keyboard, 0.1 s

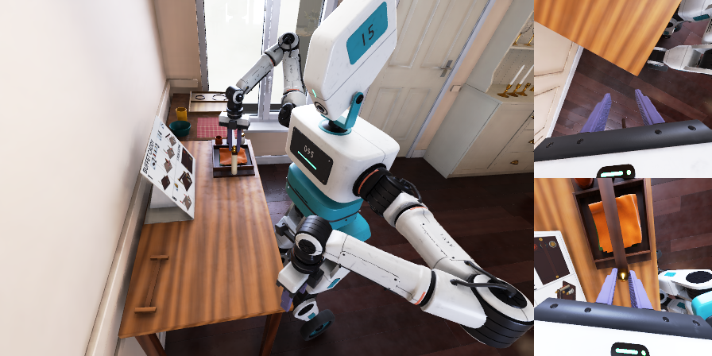R -94 674 1011, 0 100 0, 99 0 -14, 26. L 128 659 315, 0 100 0, 68 0 73, 55. Base. Camera 837, 6 64 77, 100 -9 0

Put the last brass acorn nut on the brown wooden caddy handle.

R> e9 z14
